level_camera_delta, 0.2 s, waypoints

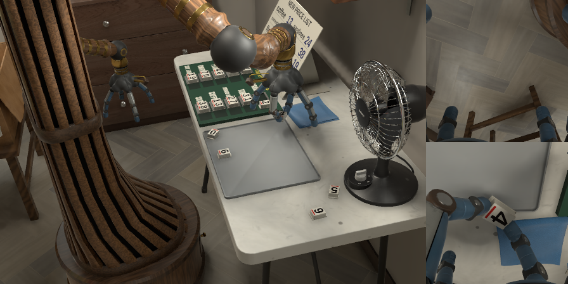R 159 960 1466, 0 100 0, 56 0 83, 30, tips 0 -25 177, 115 0 177, 0 25 178, -116 0 177. L -477 1207 1982, 0 100 0, 44 0 -90, 195, tips 0 110 179, 110 0 179, 0 -110 179, -110 0 179. Base. Camera 1774, -5 58 81, 100 8 0

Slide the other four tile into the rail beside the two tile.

R492501514500518500485t500515492i501500500m501474484r500500500 L500500500500500500500 B500500500
